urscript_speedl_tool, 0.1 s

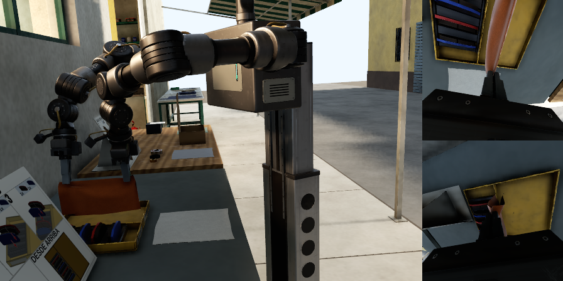R -453 310 1078, 1 97 -25, -6 25 97, 2. L -272 312 1082, -1 97 26, -6 -26 96, 3. Base. Camera 480, -1 20 98, 100 6 0

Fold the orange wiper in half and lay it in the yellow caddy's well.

speedl(in_tool([0.007, -0.002, 0.000, 0.00, 0.00, 0.00]), a=5) # right
rq_move(244) # right
speedl(in_tool([0.011, -0.002, 0.001, 0.02, 0.02, -0.05]), a=5) # left
rq_move(242) # left
set_base([0.000, 0.000, 0.00])
